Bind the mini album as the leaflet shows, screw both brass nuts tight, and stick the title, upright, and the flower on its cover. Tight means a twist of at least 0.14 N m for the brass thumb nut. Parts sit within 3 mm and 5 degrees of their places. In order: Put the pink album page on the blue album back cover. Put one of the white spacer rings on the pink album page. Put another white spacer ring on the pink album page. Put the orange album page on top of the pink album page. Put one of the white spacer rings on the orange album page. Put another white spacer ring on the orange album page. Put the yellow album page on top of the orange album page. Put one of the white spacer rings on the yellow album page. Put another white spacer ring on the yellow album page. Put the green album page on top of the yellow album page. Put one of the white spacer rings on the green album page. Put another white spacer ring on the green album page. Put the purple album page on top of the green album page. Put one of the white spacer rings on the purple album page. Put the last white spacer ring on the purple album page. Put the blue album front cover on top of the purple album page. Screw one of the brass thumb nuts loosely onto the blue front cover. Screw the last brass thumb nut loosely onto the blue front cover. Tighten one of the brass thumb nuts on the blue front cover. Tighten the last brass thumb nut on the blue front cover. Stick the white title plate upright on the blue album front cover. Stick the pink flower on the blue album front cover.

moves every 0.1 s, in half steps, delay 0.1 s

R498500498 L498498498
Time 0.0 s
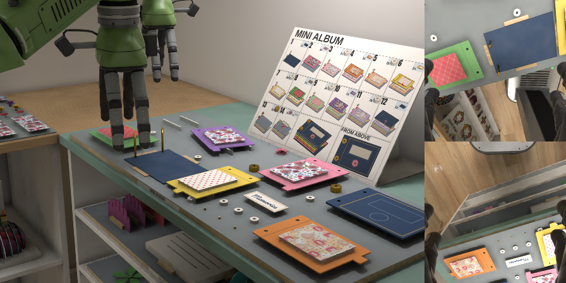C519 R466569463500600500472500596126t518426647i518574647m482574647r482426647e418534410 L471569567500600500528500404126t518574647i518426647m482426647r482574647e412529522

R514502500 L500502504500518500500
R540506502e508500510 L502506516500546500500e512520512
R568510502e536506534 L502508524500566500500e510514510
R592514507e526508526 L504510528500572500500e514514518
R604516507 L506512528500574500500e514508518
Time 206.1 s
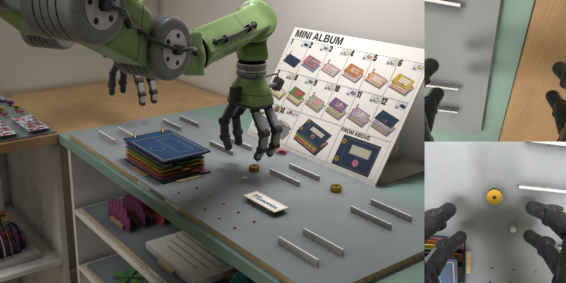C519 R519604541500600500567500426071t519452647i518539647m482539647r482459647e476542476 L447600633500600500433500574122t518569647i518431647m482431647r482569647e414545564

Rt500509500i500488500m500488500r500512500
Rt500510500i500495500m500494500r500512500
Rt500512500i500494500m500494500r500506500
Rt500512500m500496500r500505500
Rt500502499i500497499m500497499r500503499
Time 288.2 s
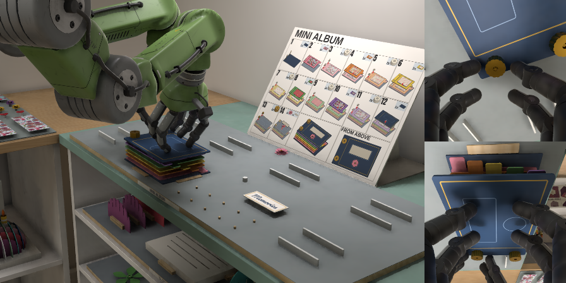C519 R480601542479593530418500443037t518474646i518526646m482526647r482474647e459552455 L471602574499600507402500481031t518523646i518477646m482477647r482523647e406542530

Lt500496500i500503500m500503499r500497499
Ri500502501 Lt500493498i500512497m500512496r500488496
Lt500483492i500525488m500524488r500476488
Lt500473486i500538478m500536479r500464479
Lt500474486i500537478
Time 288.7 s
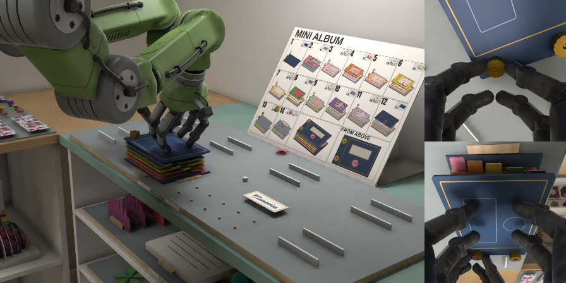C519 R480601542479593530418500443037t518474646i518526646m482526647r482474647e459552455 L471602574499600507402500481016t519516646i518484646m482494642r482506642e406542530

Lt500473486i500537478m500527483r500473483
L498498502
Li500537478
hold
L500498502500510500500
L502498502500526500500
L504498502500528500500
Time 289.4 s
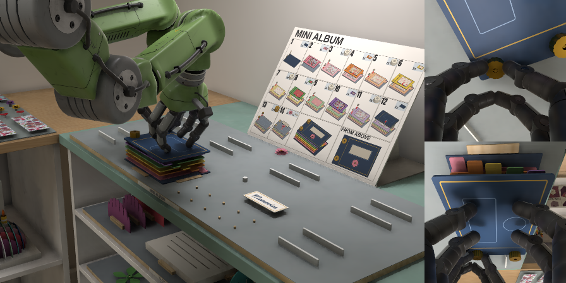C519 R480601542479593530418500443036t518474646i518526646m482526647r482474647e459552455 L471602574499600507401500484014t519514645i518485645m482495642r482505642e406543530

L502498504500516500500
hold
hold
L502498504502518500500
L504498502502532500500
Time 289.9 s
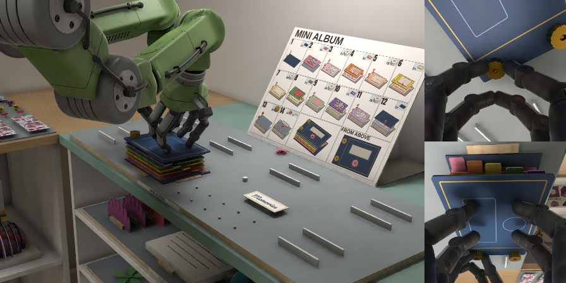C519 R480601542479593530418500443036t518474646i518526646m482526647r482474647e459552455 L472602574500600507400500497013t520514645i518486645m482495642r482505642e406543530

Ri500503502 L502498504500526500500
hold
hold
Ri500503501
L500496504t498480491i501529485m500521488r500479488
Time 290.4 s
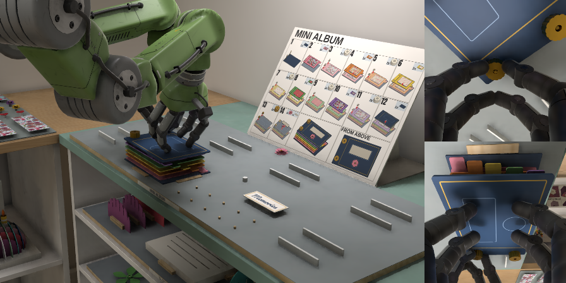C519 R480601542479593530418500443036t518474646i518526647m482526647r482474647e459552455 L473602574500600506401500512013t520514645i518485645m482495642r482505642e406544530

Lt499493498i500511497m500508497r500492497
Lt500501500i500499500m500499500r500501500
L500498504
Ri500503501 Lt500501499i500499499m500499499r500501499
Lt500501499i500499499m500498499r500502499
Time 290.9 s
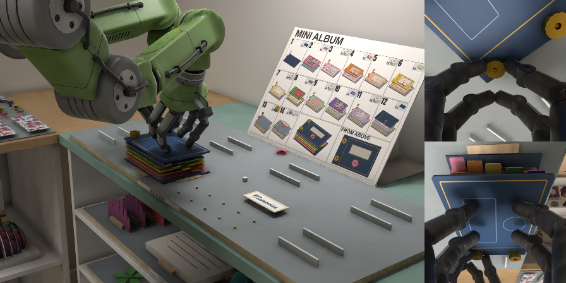C519 R480601542479593530418500443036t518474646i518526647m482526647r482474647e459552455 L473602574500600507401500512018t520517646i518483646m482493643r482507642e407544530

Lt500505500i500495500m500492501r500508501
Ri500503501 Lt499507501i500493501m500489503r500512503
Lt498507501i500495501m500488504r500512504
Lt498503501m500491503r500509503
Lt499500500m500494502r500506502
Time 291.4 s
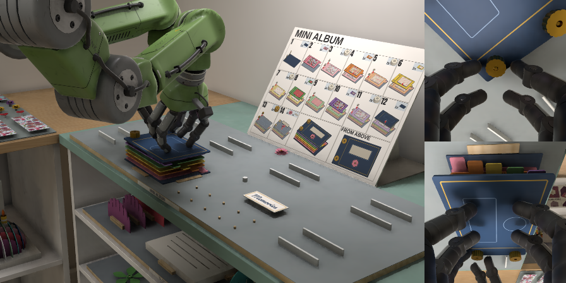C519 R481601542479593530418500443037t518474646i518526647m482526647r482474647e459552455 L473602575501600507401500512031t519524646i518477646m482482645r482518645e407544530

Lt500499500
hold
Lm500499500
Lm500499500r500501500
L498496498
L494484494500498498500
L490472490500490498500
L486478488498464498500
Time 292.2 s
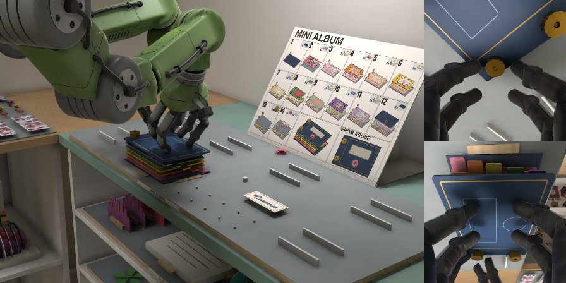C519 R481601542479593530418500443037t518474646i518526647m482526647r482474647e459552455 L472601574501600507401500512031t519524646i518477646m482477646r482523646e406543530

L488488488496440498500
L488496488496428498500
Ri500503501 L488498486496426498500
L486498486496426498500
L484498484496426498500
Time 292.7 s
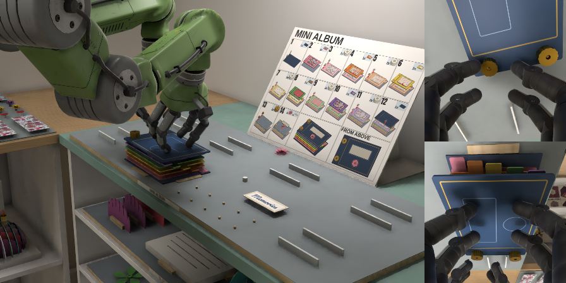C519 R480601542479593530418500443037t518474646i518526647m482526647r482474647e459552455 L469598571500600505408502462031t519524646i518477646m482477646r482523646e403539528

L482498482496426500500e486496492
L482498482498426500500e486502492
L482500484498426500500e486506492
L482500482496426500500e488502492
L482500482496426502500e488498492
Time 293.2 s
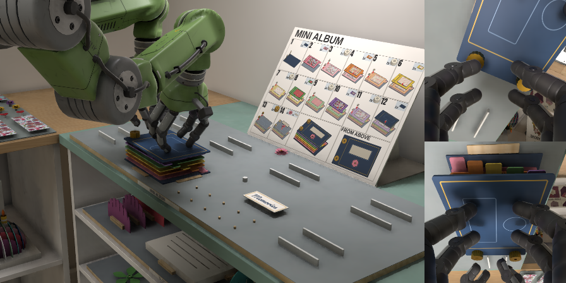C519 R480601542479593530418500443037t518474646i518526646m482526647r482474647e459553455 L465597567499600502452501412031t519524646i518477646m482477646r482523646e400538526

L484498484498426502500e488500492
L484500482498426502500e488500492
Ri500502501e498500498 L482500482498426502500e486506492
L482498482498426502500e486500492
L482500482498426504500e488502492
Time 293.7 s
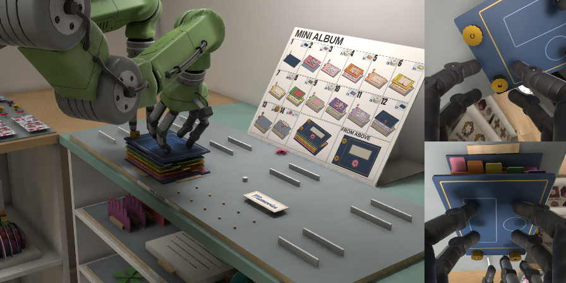C519 R480601542479593530418500443037t518474646i518526647m482526647r482474647e459553455 L461597562498600498518499402031t519524646i518477646m482477646r482523646e396539524

L484500482498426504500e488498494
L484500484498426504500e488500492
L484498484498428504500e488498494
L484500484498436506500e490498494
L490500490500460504500e494496496
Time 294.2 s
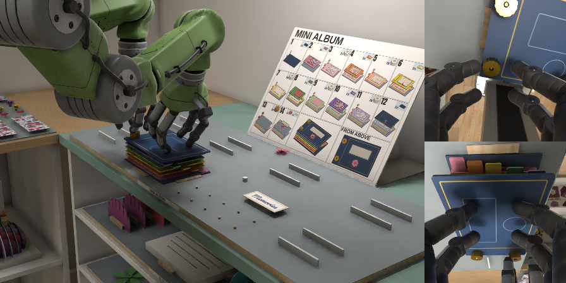C519 R480601542479593530418500443036t518474646i518526646m482526647r482474647e459552455 L457597558497600495575499434031t519524646i518477646m482477646r482523646e392539522

hold
L498500498500498500500
hold
L500500500
L500506500
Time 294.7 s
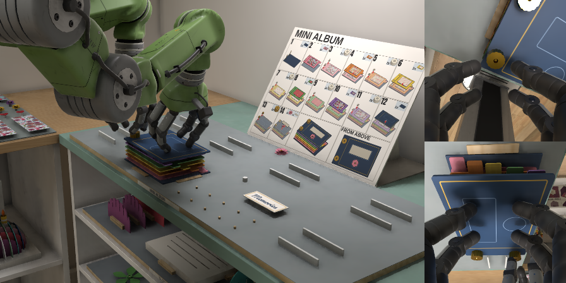C519 R480601542479593530418500443036t518474646i518526646m482526647r482474647e459552455 L455598557496600494586500449031t519524646i518477646m482477646r482523646e391538521

L500514500
L500518498
L500514498
L498508498
hold
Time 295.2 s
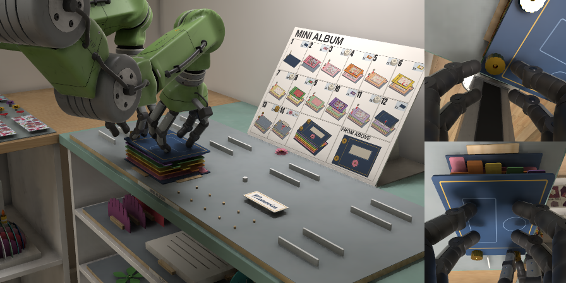C519 R480601542479593530418500443036t518474646i518526646m482526647r482474647e459552455 L455601557496600494586500449031t519524646i518477646m482477646r482523646e391539521

L500500500
hold
Lt500498500i500502500m500502500r500498500
Lt500492500i500504500m500505500r500495500
Lt500496500
Lt500496500i500504500m500505500r500495500
Lt500496500i500504500m500505500r500495500
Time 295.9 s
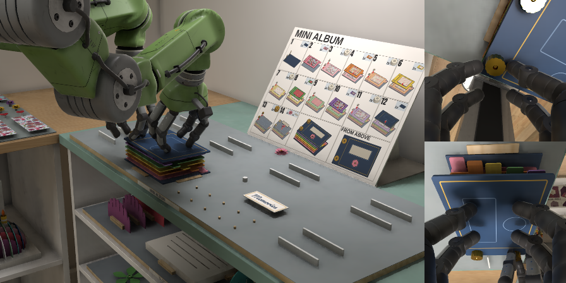C519 R480601542479593530418500443036t518474646i518526646m482526647r482474647e459552455 L455601557496600494586500449023t519518646i518480646m482480646r482520646e391540521

Li500504500m500505500r500495500
Lt500501500i500504500
Lt500495498i500509497m500507497r500493497
Lt500488495i500517493m500515493r500485493
Lt500485494i500520491m500517492r500483492
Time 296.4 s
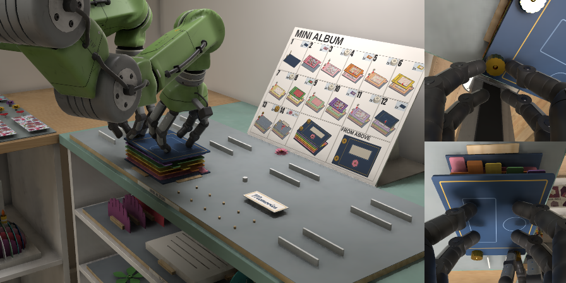C519 R480601542479593530418500443036t518474646i518526646m482526647r482474647e459552455 L455601557496600494586500449019t519517647i518483647m482487646r482514646e391539521

Lt500491497i500512496m500506498r500494498
Li500511496
Lm500502499r500498499
Lt500492497m500502499r500498499
Ri500502502 Lt500493497i500510496m500501499r500499499
L498500500500508500500
L494500504500544500500
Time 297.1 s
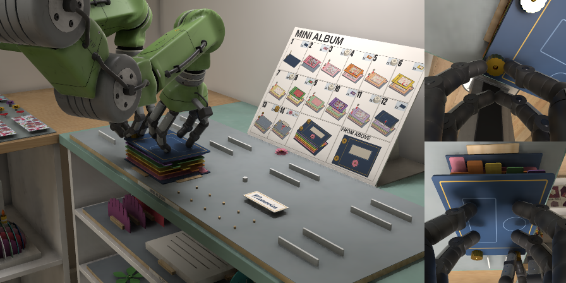C519 R480601542479593530418500443036t518474646i518526647m482526647r482474647e459552455 L455601557496600494586500448017t519516646i518484646m482493643r482507643e391540521

L490498508500584500500
Ri500503501 L490498510500604500500t500491496i500513495m500504498r500496498
L492500512500608500500t500489495i500515493m500507497r500493497
Re498500498 L494500514500610500500t500487495i500518492m500509496r500491496e502526502
L498498516500610500500t500486494i500520491m500511495r500489495
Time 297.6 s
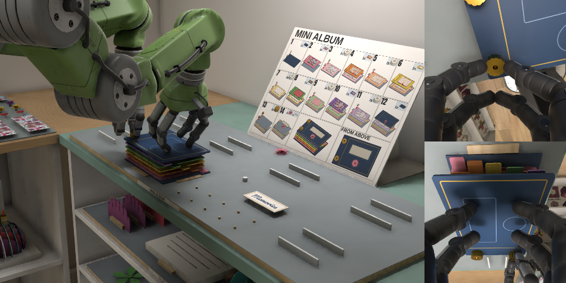C519 R480601542479593530418500443036t518474646i518526647m482526647r482474647e459552455 L453601559493600498523500403016t519515646i518484646m482494642r482506642e392542521

L502498514502610500500t500485493i500522490m500512494r500488494
L504498514502608500500
L508498512500608500500i500522490
Ri500502500 L510498512500610500500
L512498508500610500500
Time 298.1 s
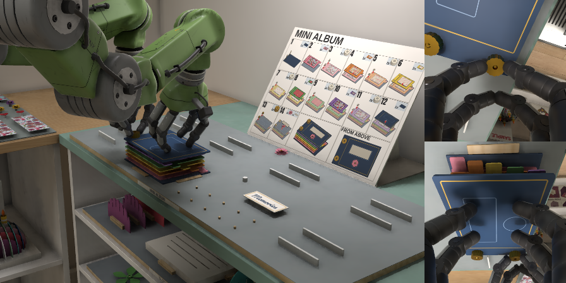C519 R480601542479593530418500443037t518474646i518526647m482526647r482474647e459552455 L454601564495600505430500428015t519515646i518484646m482495642r482506642e392548521

L514498506500610500500
L516500502500610500500
Ri500502501 L516500500500610500500
L516498496500610500500
L514498492500608500500
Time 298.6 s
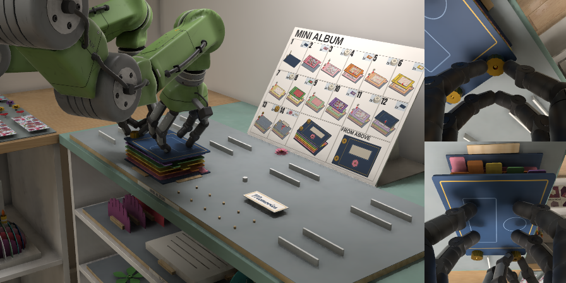C519 R480601543479593530418500443037t518474646i518527646m482526647r482474647e459552455 L458601565502600507402500520015t519515646i518484646m482495642r482506642e392552522

L512498490500608500500
L512500488500610500500
L508500484500610500500
Ri500501502 L506498484500610500500
L502498482500608500500
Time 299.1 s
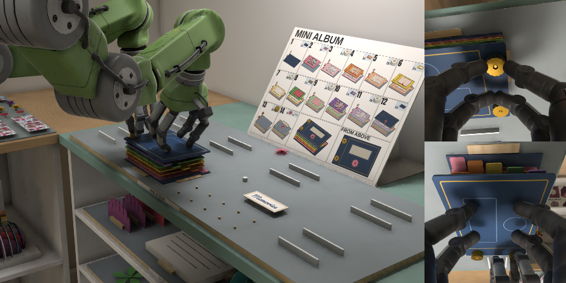C519 R480601543479593530418500443037t518474646i518527646m482526647r482474647e459552455 L462601562507600503464500593015t519515646i518484646m482495642r482506642e393555522

L500498482500608500500
L496500482500610500500
L492500484500610500500
Ri500501501 L490498486500608500500
L488500488500608500500
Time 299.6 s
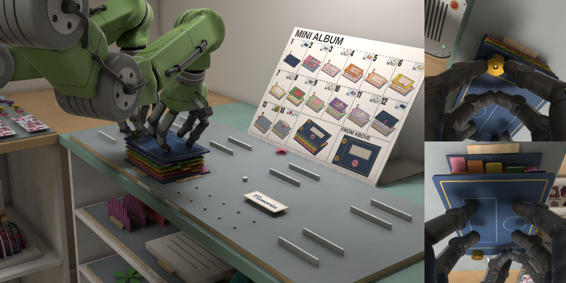C519 R480601542479593530418500443037t518474646i518526647m482526647r482474647e459552455 L461601558506600496559500581015t519515646i518484645m482495642r482506642e393557522

L486500490500608500500
L484500494500602502500
Ri500501500 L490498498500564502500
L496500500500524500500
hold
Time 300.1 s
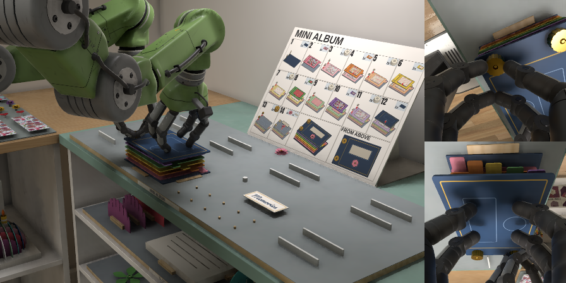C519 R480601542479593530418500443036t518474646i518526647m482526647r482474647e459552455 L458601556501600493599500516015t519515646i518484646m482495642r482506642e394559523

hold
Lt500489496i501517494m500509496r500491496
Lt500496499i500506498m500503499r500497499
Lt500501500i500499500m500499500r500501500
Lt500501500i500499500m500499500r500501500
Lt500502500i500498500m500498500r500502500
Lt500502500i500498500m500498500r500502500
Lt500505500i500495500m500492501r500508501
Lt500505500i500495500m500488502r500511502
Ri500501501 Lm500488503r500512503
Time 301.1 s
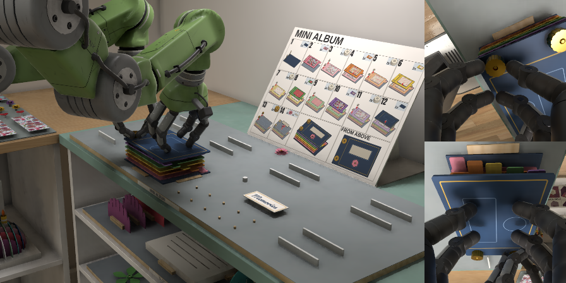C519 R480601543479593530418500443037t518474646i518526646m482526647r482474647e459552455 L458602556501600493599500515023t519519646i518480646m482491643r482510643e394559523

Lm500491502
Lm500495502r500506502
L498498498m500497501
Lm500498501
hold
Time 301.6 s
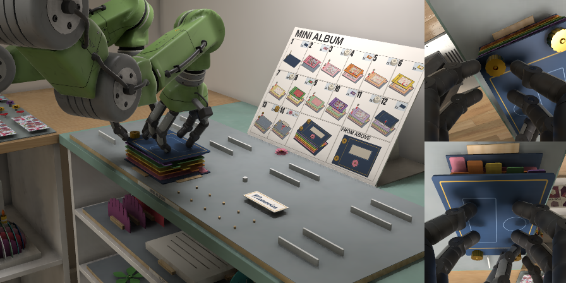C519 R480601543479593530418500443037t518474646i518526646m482526647r482474647e459552455 L458601556501600493599500515031t519523646i518477646m482478646r482522646e394559522

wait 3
L500500498
hold
hold
L498500500
hold
Ri500501502 L500500500500494500500
L506498500500456500500
L512498502500416500500
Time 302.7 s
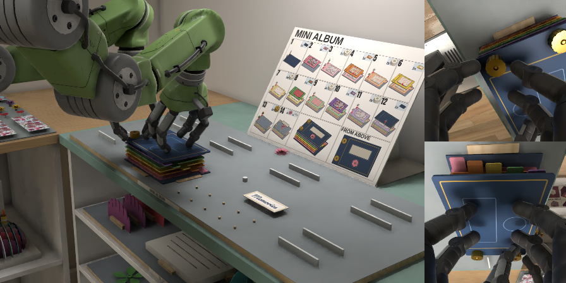C519 R480601542479593530418500443036t518474646i518526647m482526647r482474647e459552455 L458602556501600493598500520031t519523646i518477646m482477647r482523646e394559522

L512500506500396500500
Ri500502501 L512500510500392500500
L508500512500390500500
Ri500502500 L506498514500390500500
L502498514500392500500
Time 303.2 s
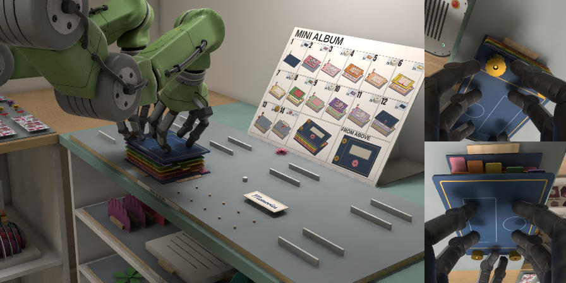C519 R480601542479593530418500443036t518474646i518526647m482526647r482474647e459552455 L462602559506600497540501592031t519523646i518477646m482477647r482523646e393556522

L502498514502392500500
L498500514502392500500e496496498
L494500514500390500500e498498498
L490498512500390498500
L488498510500390500500
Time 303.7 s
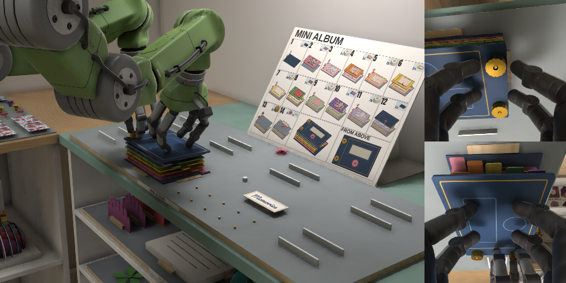C519 R480601543479593530418500443037t518474646i518526646m482526647r482474647e459552455 L461602563506600504444500583031t519523646i518477646m482477647r482523646e393554522

L486500508500392500500
L486500506502392500500
L484500502500390500500
L482500500500390500500
L484498498500392500500
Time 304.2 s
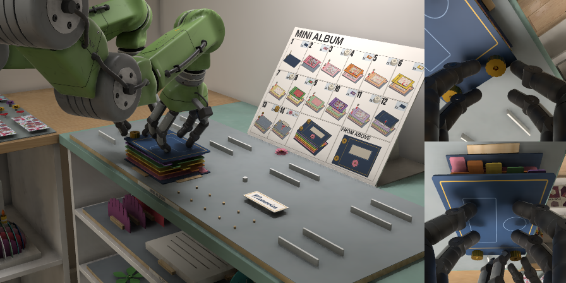C519 R480601543479593530418500443037t518474646i518526646m482526647r482474647e459552455 L457602565500600507400500498031t519523646i518477646m482477647r482523646e392550521

Ri500501501 L486498494500392500500
L486500490500392500500
L486500488500390500500e498488500
L490498486500390500500
L494498484500390500500
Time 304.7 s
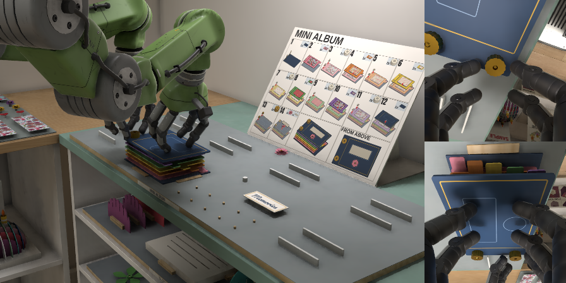C519 R480601543479593530418500443036t518474646i518526646m482526647r482474647e459552455 L454602563494600504448500415031t519523646i518477646m482477647r482523646e392545521

L498500482500392500500
L498500482500392500500
L502500484500390500500e500486500
L506500484500390500500e500496500
L508500488500390500500e502496500
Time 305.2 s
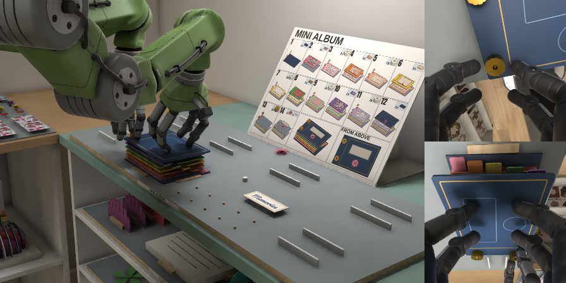C519 R480601542479593530418500443036t518474646i518526646m482526647r482474647e459552455 L454602559493600497544500410031t519523646i518477646m482477647r482523646e391540521

L510500490500398500500e500496500
L506498494500436500500
L502498496500476500500
hold
hold
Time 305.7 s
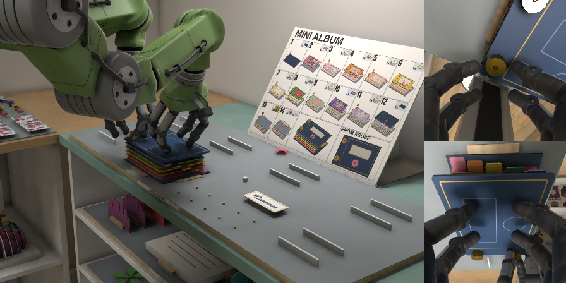C519 R480601543479593530418500443036t518474646i518526647m482526647r482474647e459551455 L455602557496600494586500449031t519523646i518477646m482477647r482523646e392539521

L500500500t500498500i500502500m500503500r500498500
Lt500493500i500507500m500505500r500495500
Lt500496500i500509500m500505500
Lt500496500i500504500m500505500r500495500
Lt500496500i500504500m500505500r500495500
Lt500498500i500503499m500504499r500497499
Lt500493497i500513495m500512495r500489495
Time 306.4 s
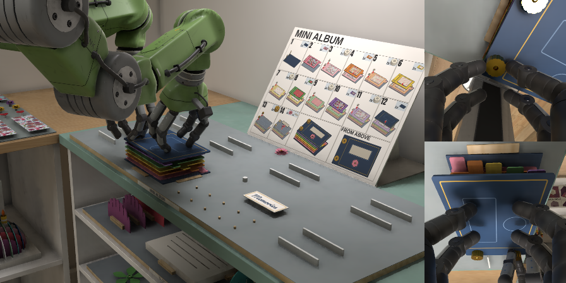C519 R480601543479593530418500443036t518474646i518526647m482526647r482474647e459551455 L455602557496600494586500449019t519517646i518483646m482483647r482517646e392539521

Lt500487494i500521491m500519491r500481491
Lt500485493i500524489m500520490r500480491
Lt500484493i500524489m500514493
hold
hold
L494498502500544500500r500488494
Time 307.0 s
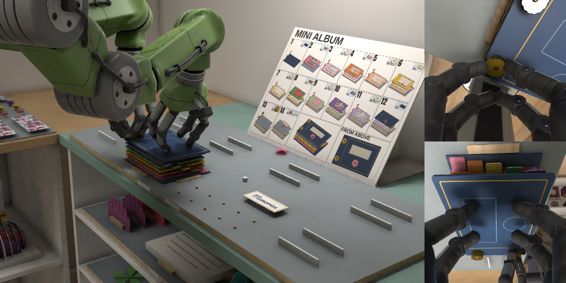C519 R480601543479593530418500443036t518474646i518526647m482526647r482474647e459551455 L455602557496600494586500449015t519516646i518485646m482495642r482506642e392539521

L490498506500588500500
L490498510500608500500
Re498500498 L492498512500610500500e498524500
L494498514500610500500
L498498514500610500500
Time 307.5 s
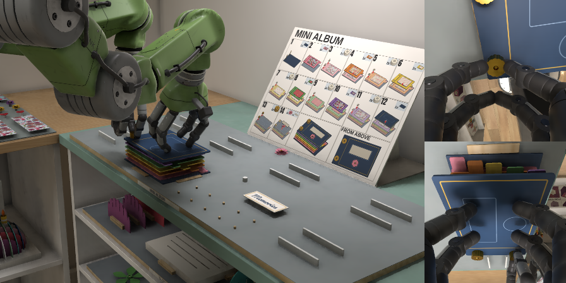C519 R480601543479593530418500443037t518474646i518526647m482526647r482474647e459551455 L453602559493600498532500405015t519516646i518485646m482495642r482506642e392542521

L502498514500610500500
L504498514500610500500
L506498512500610500500
L510498510500610500500
Ri500502501 L512498508500608500500
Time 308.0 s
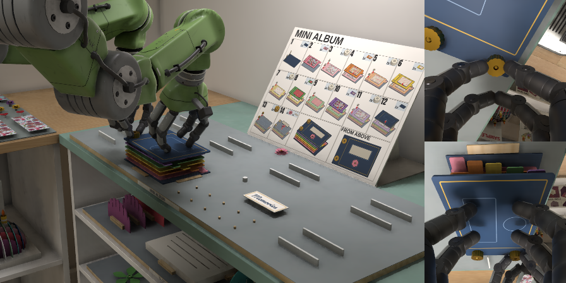C519 R480601543479593530418500443036t518474646i518526647m482526647r482474647e459551455 L454602563494600505438500422015t519516646i518485646m482495642r482506642e392548521

L512498506500608498500
L514498502500610498500
L514498500500610500500
L514498496500610500500
L514498494500610500500
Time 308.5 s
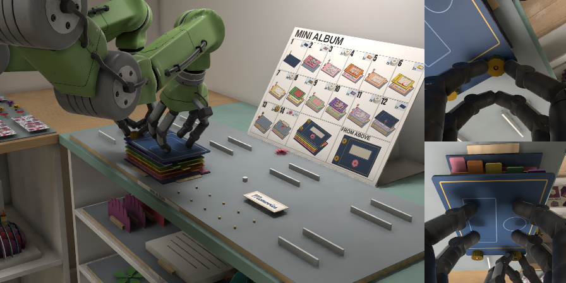C519 R480601542479593530418500443036t518474646i518526647m482526647r482474647e459551455 L458602565501600507401500510015t519516646i518485646m482495642r482506642e392552522

L512498490500610500500
L510498488500608500500
L508498486500608500500
L506498484500610500500
L504498484500610500500
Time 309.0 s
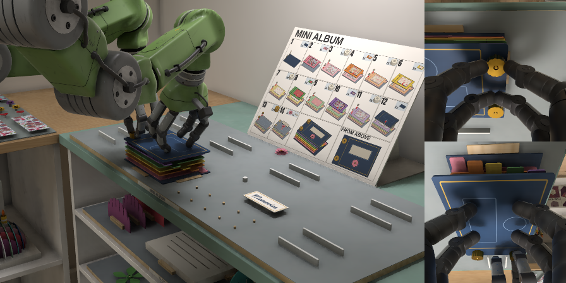C519 R480601543479593530418500443036t518474646i518526647m482526647r482474647e459551455 L461602562507600503454500589015t519516646i518485646m482495642r482506642e393555522

L500498484500610500500
L496498484500610500500
L494498484500610500500
L490498486500608500500
L488498488500608500500
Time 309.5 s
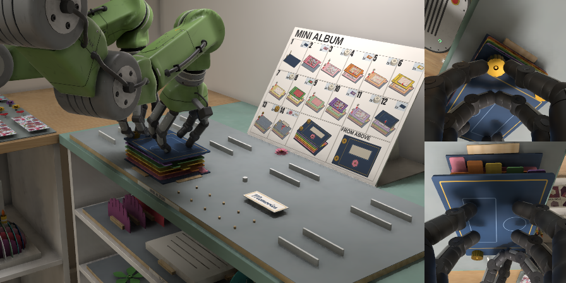C519 R480601543479593530418500443036t518474646i518526647m482526647r482474647e459551455 L461602558506600496551500586015t519516646i518485646m482495642r482506642e393557522

L486500490500610500500
L486498494500604500500
L490498496500566500500
hold
hold
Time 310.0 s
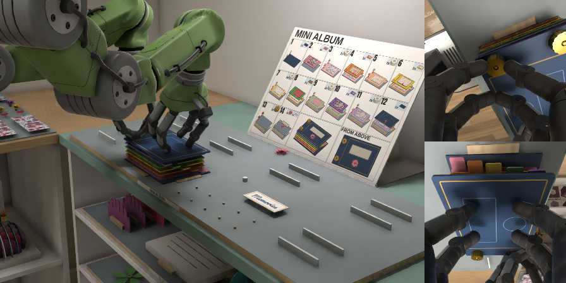C519 R480601543479593530418500443036t518474646i518526647m482526647r482474647e459551455 L458602556501600493599500516015t519516646i518485646m482495642r482506642e394558522

hold
Lt500492497i500512495m500507497r500494497
Lt500499500i500501500m500501500r500499500
Lt500501500i500499500m500499500r500501500
Lt500502500i500499500m500498500r500501500
Lt500502500i500499500m500498500r500502500
Lt500503500i500498500m500498500r500503500
Lt500505500i500494500m500490502r500510502
Lm500488503r500512503
